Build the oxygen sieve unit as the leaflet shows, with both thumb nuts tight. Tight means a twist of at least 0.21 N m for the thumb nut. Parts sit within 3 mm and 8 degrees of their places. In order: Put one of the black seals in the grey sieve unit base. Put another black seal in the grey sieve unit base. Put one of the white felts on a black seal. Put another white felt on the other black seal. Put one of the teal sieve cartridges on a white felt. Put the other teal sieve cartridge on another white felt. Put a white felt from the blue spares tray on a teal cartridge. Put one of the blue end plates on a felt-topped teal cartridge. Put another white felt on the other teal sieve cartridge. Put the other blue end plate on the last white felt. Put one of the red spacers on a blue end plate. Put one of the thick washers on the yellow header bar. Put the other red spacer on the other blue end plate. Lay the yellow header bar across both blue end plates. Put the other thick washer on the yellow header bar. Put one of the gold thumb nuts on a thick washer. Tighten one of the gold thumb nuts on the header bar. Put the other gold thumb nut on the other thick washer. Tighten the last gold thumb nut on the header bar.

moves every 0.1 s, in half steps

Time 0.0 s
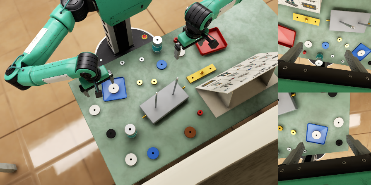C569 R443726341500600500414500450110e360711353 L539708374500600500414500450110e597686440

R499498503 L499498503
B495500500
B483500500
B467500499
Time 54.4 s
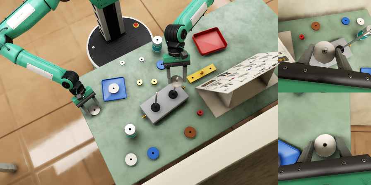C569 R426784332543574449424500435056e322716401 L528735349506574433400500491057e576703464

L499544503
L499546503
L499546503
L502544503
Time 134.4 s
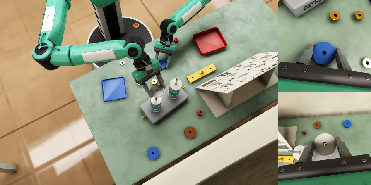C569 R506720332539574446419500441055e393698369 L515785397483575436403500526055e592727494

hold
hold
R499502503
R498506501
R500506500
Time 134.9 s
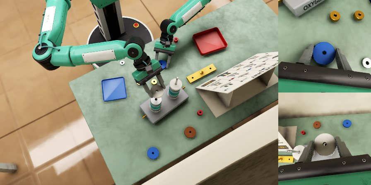C569 R506721333540574446419500441055e393699369 L515785397483575436403500526055e592727494

R500504500
R498502501
hold
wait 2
R499500503
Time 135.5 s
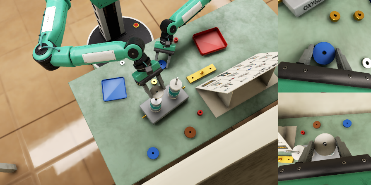C569 R506722332540574446419500441055e393699369 L515785397483575436403500526055e592727494

R499502503
R499504503
R498504501
R498506501
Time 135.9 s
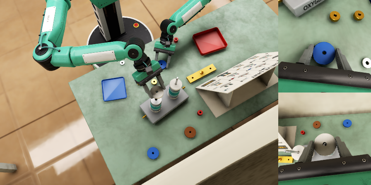C569 R506723332540574446419500441055e393699369 L515785397483575436403500526055e592727494

R498508501
R498506501
R499504503
R499504503
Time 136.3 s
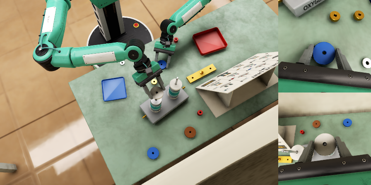C569 R506725332539574446419500441055e393700369 L515785397483575436403500526055e592727494

R499504503
R498506501
R498506501
hold
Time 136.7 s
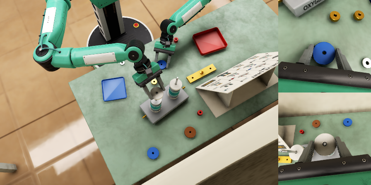C569 R506726332540574446419500441055e393701369 L515785397483575436403500526055e592727494

R499500503
hold
hold
R498500501
R498504501
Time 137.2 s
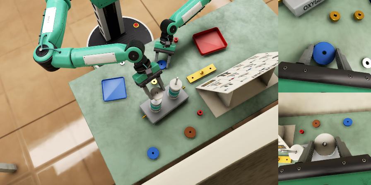C569 R506727332540574446419500441055e393701369 L515785397483575436403500526055e592727494

R498512501
R499518503
R499524503
R499530503
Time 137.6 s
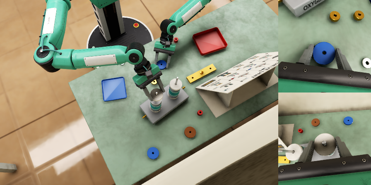C569 R506730332539574446419500441055e392703369 L515785397483575436403500526055e592727494

R498536501
R498536501
R499532503
R499528503
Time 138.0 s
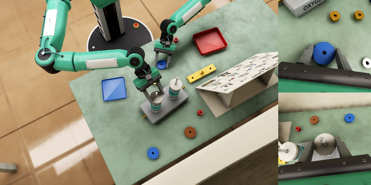C569 R506739332540574446419500441055e392707369 L515785397483575436403500526055e592727494

R499524503
R498518501
R498512501
R499508503
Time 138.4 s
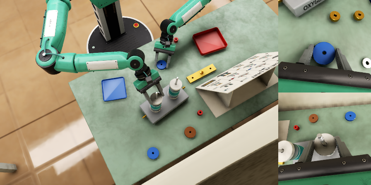C569 R506743332540574446419500441055e391709369 L515785397483575436403500526055e592727494

R499504503
hold
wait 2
R498500501500500500523
hold
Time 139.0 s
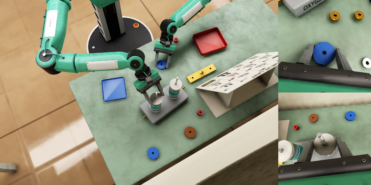C569 R506744332540574446419500441069e391709369 L515785397483575436403500526055e592727494

hold
hold
R499496503
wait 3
R496492505 L498490501
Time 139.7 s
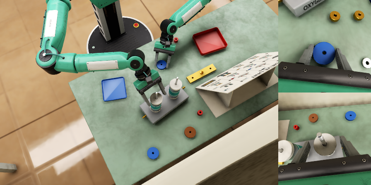C569 R506743332540574446419500441078e391709369 L515785397483575436403500526055e592727494

R491484511 L498480501
R485474520 L498464501e504474495
R479466526 L498450501
R468462524 L497436502
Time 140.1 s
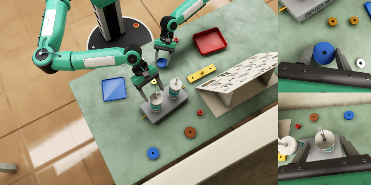C569 R502738336540574446419500441078e389707369 L515777397483575436403500526055e593723493

R456464518500502500500 L498426504
R447472507500504500500 L501418502
R445484494500504500500 L503420498500498500500
R441500477500506500500 L505420489500496500500
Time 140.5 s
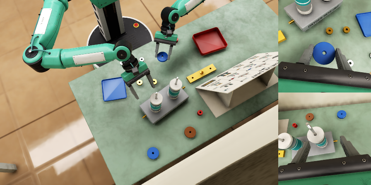C569 R492733337538574445418500443078e380705370 L516760397483575436403500525055e594713493

R439512464500506500500 L505422482500494500500
R440522454500508500500 L508422476500492500500
R444526446501508502500 L509424470500490500500
R458530441501508502500 L511426463499486498500e485456471
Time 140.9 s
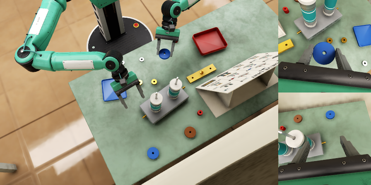C569 R481738328535574443415500447078e370707372 L517746392487575435402500520055e593705490

R475530437500508500500e496512501 L511428459497486499500e483456468
R493534437500508500500 L512428458497486499500
R509534438497506499500 L515428458498486501500
R525542440498506501500 L515434458500484500500
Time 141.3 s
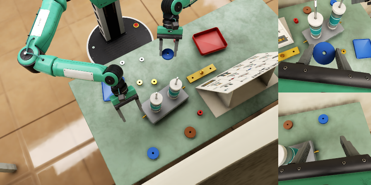C569 R479747312532574441412500452078e371710372 L520730381495574433400500508055e590696484

R534536433500508500500 L515432454500486500500
R539538430500508500500 L515436451499486498500
R541540431499506498500 L516444448499488498500
R543538432497506499500 L514454442497488499500
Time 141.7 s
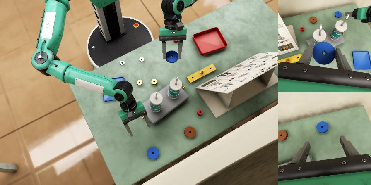C569 R487755297529575440410500457078e384713370 L523717370501574433400500498055e584689477

R542538430497506499500 L513466438498490501500
R540542434500506500500 L517480433498492501500
R536546439500506500500 L518492430499494498500
R533548449 L516498438499496498500
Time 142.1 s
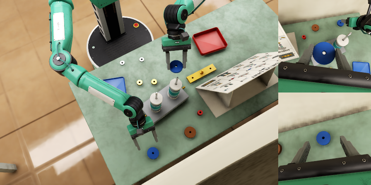C569 R494764284526575439408500460078e402717370 L526714357505574433400500493055e578687468

R530552458497504499500 L512500451499496498500
R524550472 L509506467
R520544484 L505512482
R515536490 L502512496498500501500
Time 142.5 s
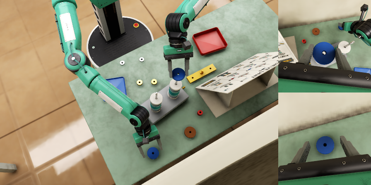C569 R499774276526574438408500462078e416722373 L528716348506574433400501491055e574688464

R510530493 L499510503
R504518495 L498510504
R502508499 L499510503
R501502502 L499506503
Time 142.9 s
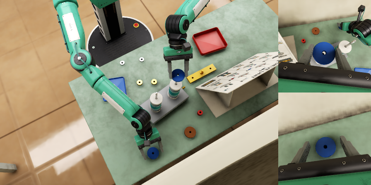C569 R501780275526574438408500462078e422724375 L528718348506574433400500491055e574689464

L501504502
L501502502
L499502503
hold
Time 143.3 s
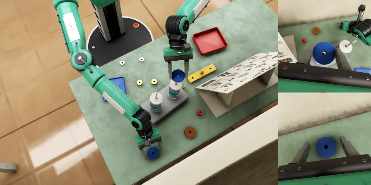C569 R501780275526574438408500462078e422724375 L528719348506574433400500491055e574690464

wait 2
L499500503
L499502503
L499504503
L498504501
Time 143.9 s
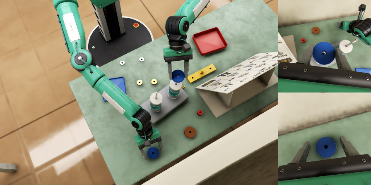C569 R501780275526574438408500462078e422724375 L528720348506574433400500491055e574690464

L498504501
L499504503
L499504503
L501504502
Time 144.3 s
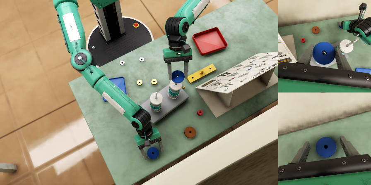C569 R501780275526574438408500462078e422724375 L528722348506574433400500491055e574691464

L499504503
L499506503
L499506503
L499504503
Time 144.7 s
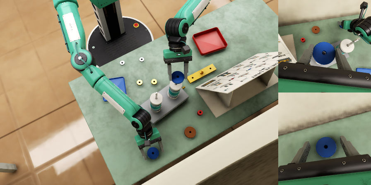C569 R501780275526574438408500462078e422724375 L528723348506574433400500491055e575692464

L499504503
L499504503
L499504503
L499504503
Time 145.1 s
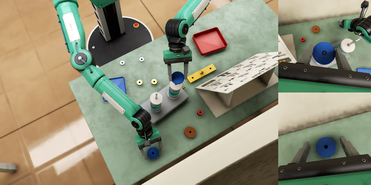C569 R501780275526574438408500462078e422724375 L529725348506574433400500491055e575692464

L499504503
L498504501
L498502501
hold
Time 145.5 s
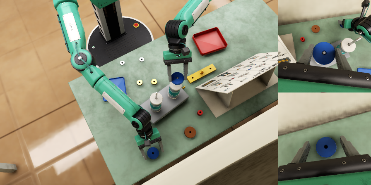C569 R501780275526574438408500462078e422724375 L528726348506574433400500491055e575693464

L499498503
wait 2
L499500503
L499504503
L499512503
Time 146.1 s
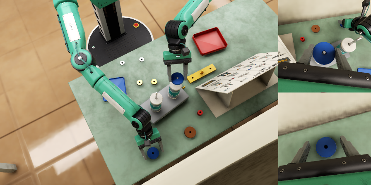C569 R501780275526574438408500462078e422724375 L528727348506574433400500491055e575693464

L499520503
L499528503
L499534503
L499536503
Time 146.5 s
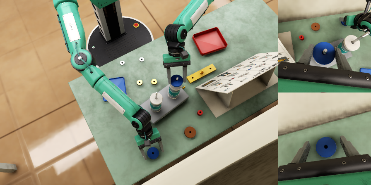C569 R501780275526574438408500462078e422724375 L528734348506574433400500491055e575696464

L501532502
L499524503
L499520503
L499514503
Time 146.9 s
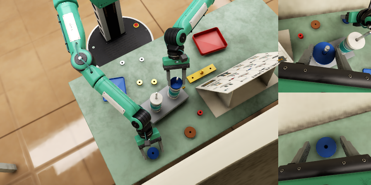C569 R501780275526574438408500462078e422724375 L528739348506574433400500491055e576699464

L499508503
L499504503
hold
hold
hold
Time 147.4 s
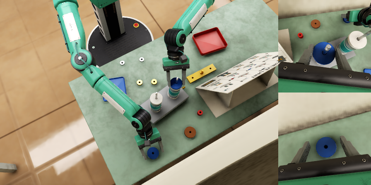C569 R501780275526574438408500462078e422724375 L529740348506574433400500491055e576700464

L498498501500500500523
hold
hold
hold
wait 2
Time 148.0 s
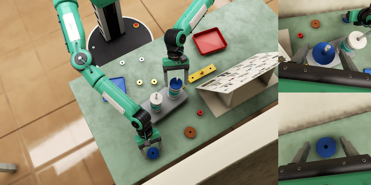C569 R501780275526574438408500462078e422724375 L528740348506574433400500491078e575700464

R498498504 L500490510
R496502505 L497480517
R496506508 L496468527
R496508508 L495460539
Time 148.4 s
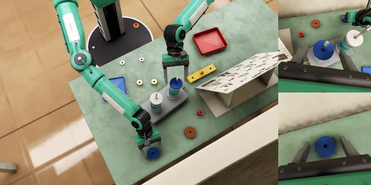C569 R501781275526574438408500462078e422725375 L528737351506574433400500491078e577698465

R497510507 L497458553
R497510507 L498464562
R497510507 L504476570500502500500
R497506507 L508492576
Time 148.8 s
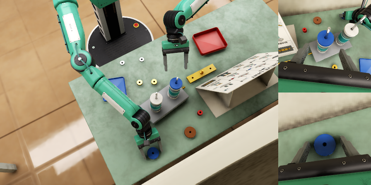C569 R500784275526574438408500462078e421726375 L528730363506574433400500492078e583694473

R499502506 L514512582500504500500
R501500504500500500500 L517530585500506500500
L515538586503506501500
L512536586503506501500
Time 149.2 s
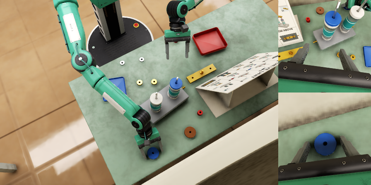C569 R501785276525574438408500462078e422727376 L532736383503574433400500496078e591697487

L511532584500506500500
L512536586500506500500
L513538588
L516540588502504499500
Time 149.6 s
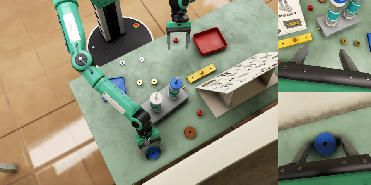C569 R501785276525574438408500462078e422727376 L535744401501574433400500499078e598702503

L514538589503506501500
L511536587501506502500
L508536586500506500500
L508538584500506500500
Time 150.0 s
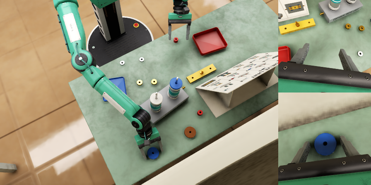C569 R501784276525574438408500462078e422727376 L537752419498574433400500504078e602707522

L508544576
L506550566502504499500e500516568
L501556552502504499500e498516550
L498562540e497520536
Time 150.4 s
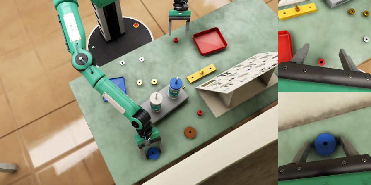C569 R501784276525574438408500462078e422726376 L539761431496574433400500506078e602710537

L496562529500502500500
L496556522
L495548518500502500500
L496536512
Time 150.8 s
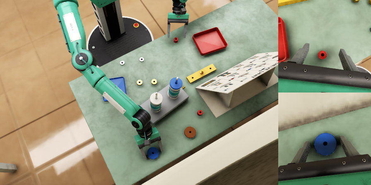C569 R501785276525574438408500462078e422726376 L538774436495574433400500508078e601715541

L497524507
L501516504
hold
hold
